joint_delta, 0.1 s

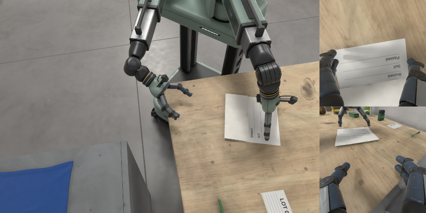R joints -23 78 134 67 -70 -10, 526 259 953, -10 89 -44, 98 15 10, 106, tips 0 -63 145, 12 61 146, -12 61 146. L joints 43 89 54 -16 -82 154, 374 563 932, -10 29 -95, 96 27 -1, 126, tips 0 87 138, 12 -86 139, -12 -86 139. Torso joints 665. Camera 969 571 1770, -39 -39 -83, -61 79 -8

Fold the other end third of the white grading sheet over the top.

R500500500500500500501t500500500i500500500m500500500 L503469504490503598500t500499500i500500500m500499500
